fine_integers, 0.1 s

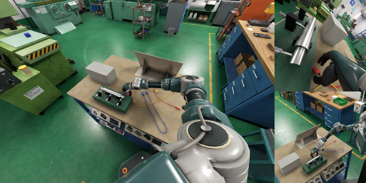R 589 -211 30, 3 1 -100, 95 31 3, 43, tips 15 15 125, 24 74 126, 6 72 126, -10 40 66, -21 39 59. Base. Head -30 52. Camera 119 -42 689, 53 -30 -79, -50 -87 0
58891,-21070,3025,18403,25258,316,4332,1515,1474,12465,2356,7375,12565,606,7237,12552,-1007,4045,6589,-2102,3950,5926,0,0,0,-5224,9085

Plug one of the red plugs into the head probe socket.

58752,-20904,2966,19106,24623,412,3285,1514,2074,12415,2361,6985,12561,607,6924,12504,-1009,4044,6591,-2078,3953,5938,-10,-2,0,-5202,9083
